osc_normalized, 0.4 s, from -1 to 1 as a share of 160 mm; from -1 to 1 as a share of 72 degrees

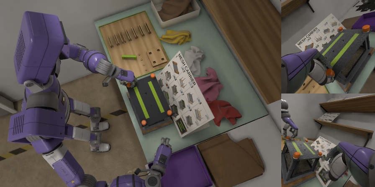R 512 -252 236, 9 52 -85, 53 70 48, 34, tips 15 23 124, 24 71 125, 6 71 125, -10 40 66. L 365 110 192, 0 0 -100, -100 6 0, 18, tips 15 -28 125, 25 -61 126, 6 -62 125, -10 -43 56. Base. Camera 454 -413 1414, -2 35 -94, 100 -8 -5

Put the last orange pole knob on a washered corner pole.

[-0.197, 0.326, -0.009, -0.170, -0.035, 0.511, 0.30, 0.000, 0.000, 0.000, 0.000, 0.000, 0.000, 0.000, 0.000, 0.000, 0.000, 0.000, 0.000, -0.002, -0.001, 0.001, 0.003, 0.005, 0.068, 0.49, -0.007, 0.050, 0.009, 0.006, -0.051, 0.008, 0.000, -0.034, 0.005, 0.000, 0.000, 0.000, 0.000, 0.000, 0.000]
